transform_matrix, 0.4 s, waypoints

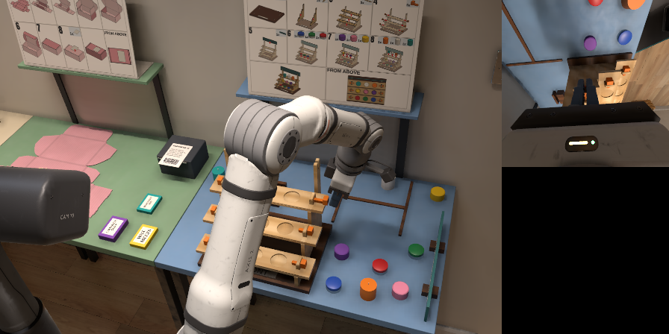R 476 -287 176, 10 23 -97, -91 40 0, 4. Base. Camera -417 -141 1090, 75 4 -66, -4 -99 -11
matrix: -0.391 -0.914 0.105 0.476 -0.884 0.405 0.235 -0.287 -0.257 -0.001 -0.966 0.176; gripper: 0.004
base: 0.000 0.000 0.000

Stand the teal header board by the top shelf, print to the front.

matrix: -0.392 -0.914 0.105 0.487 -0.883 0.405 0.235 -0.262 -0.257 0.000 -0.966 0.176; gripper: 0.007
